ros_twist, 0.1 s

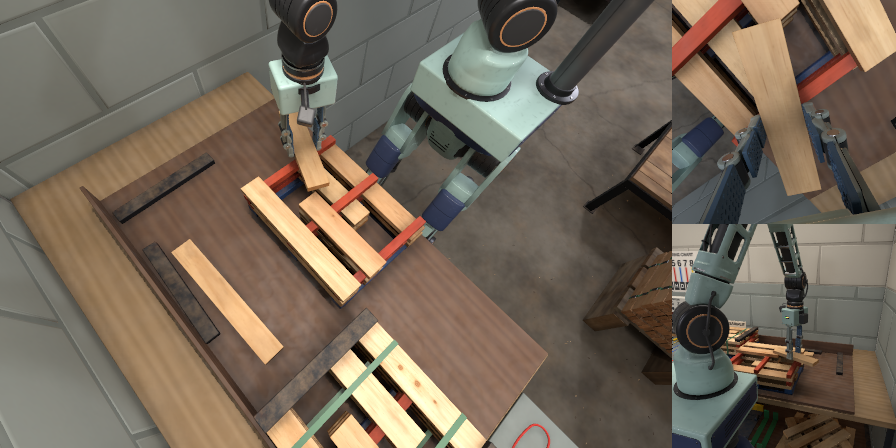R 403 -132 977, 0 -1 -100, 92 -38 0, 44. Base. Camera 686 197 1535, -34 -25 -91, -73 68 8

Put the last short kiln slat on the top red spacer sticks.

twist: {linear: {x: -0.008, y: 0.143, z: -0.008}, angular: {x: -0.01, y: 0.08, z: 0.68}}
gripper: {position: 0.035}
cmd_vel: {linear: {x: 0.000, y: 0.000}, angular: {z: 0.00}}
